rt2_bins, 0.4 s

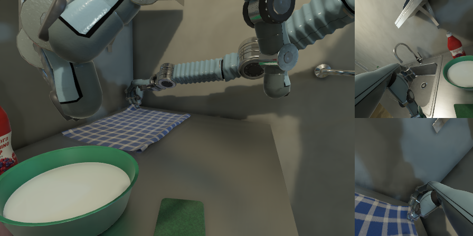R 338 -849 944, 7 -25 -97, 28 -92 26, 21, tips 16 69 128, 27 107 130, 7 106 130, -11 108 125, -28 108 110. L 492 -83 1143, 0 0 -100, -100 0 0, 108, tips 16 -23 126, 25 -155 127, 7 -155 127, -11 -156 122, -28 -156 103. Camera 559 24 1157, -42 -86 -30, -90 43 5

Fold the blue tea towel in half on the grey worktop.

0 130 126 131 128 128 128 90 128 121 128 127 135 127 127 137 127 128 136 126 129 139 125 128 128 128 128 128 128 0 128 128 128 128 128 128 128 128 128 128 128 128 128 128 128
